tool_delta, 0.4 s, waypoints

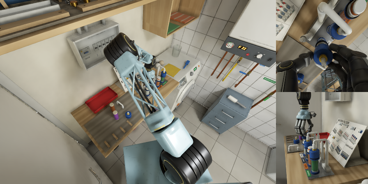R 99 856 792, 3 100 1, 99 -3 -14, 53, tips 0 -36 175, 30 29 177, 0 41 178, -30 29 177. Camera 1046, 0 78 62, 100 0 0

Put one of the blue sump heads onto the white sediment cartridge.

R499499524501500500485t500508498i500500500m500488498r500500499
